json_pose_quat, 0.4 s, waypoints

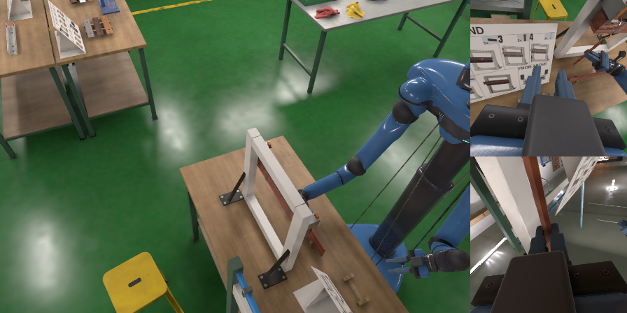R 647 -114 1032, 60 79 14, -79 61 0, 11. L 551 235 1245, 66 -52 -55, -52 -84 17, 25. Base. Camera 1358 362 2521, -35 -53 -77, -85 52 3
{"right": {"position": [0.647, -0.114, 1.032], "rotation": [0.676, -0.291, 0.589, 0.333], "gripper": 0.011}, "left": {"position": [0.551, 0.235, 1.245], "rotation": [0.202, 0.856, -0.202, 0.430], "gripper": 0.025}, "base": [0.000, 0.000, 0.000]}

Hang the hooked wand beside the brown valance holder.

{"right": {"position": [0.647, -0.115, 1.031], "gripper": 0.000}}
